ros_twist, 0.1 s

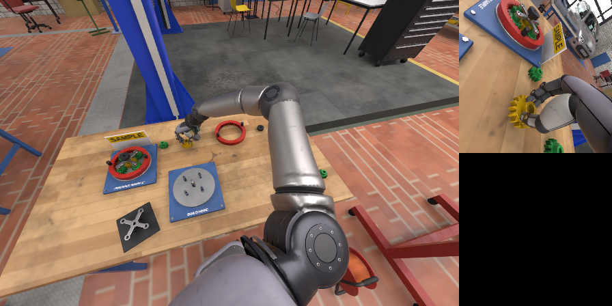R 600 -144 49, 0 0 -100, 72 70 0, 16, tips 13 24 104, 20 52 105, 5 54 105, -8 34 50. Base. Head -35 54. Camera 111 -44 590, 48 -34 -81, -57 -82 0

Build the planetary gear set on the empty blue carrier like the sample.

twist: {linear: {x: 0.000, y: 0.000, z: 0.000}, angular: {x: 0.00, y: 0.00, z: 0.00}}
gripper: {position: 0.001}
thumb: {thumb_x: 0.000, thumb_y: 0.000, thumb_z: 0.000}
index: {index_x: 0.000, index_y: 0.000, index_z: 0.000}
middle: {middle_x: 0.000, middle_y: 0.000, middle_z: 0.000}
ring: {ring_x: 0.000, ring_y: 0.000, ring_z: 0.000}
cmd_vel: {linear: {x: 0.000, y: 0.000}, angular: {z: 0.00}}
head: {pan: 0.00, tilt: 0.00}
